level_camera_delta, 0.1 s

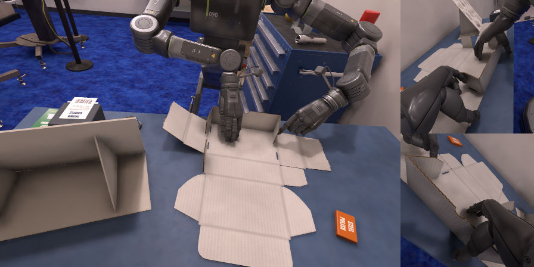R 148 486 554, 0 100 1, 12 1 -99, 96, tips 15 -9 123, 21 99 126, 3 109 124, -13 107 122, -28 104 102. L 338 456 533, -32 93 19, 77 13 63, 49, tips 15 -3 124, 14 -90 125, 6 -44 74, -10 -40 66, -22 -39 59. Base. Camera 503, 5 69 72, 100 -8 0

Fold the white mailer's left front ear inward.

R497517509509501501487t500500500i500500499m501468503r500500500l501499500 L481501504500514500501t500500500i500498500m500500500r500500500l500500500 B500500500
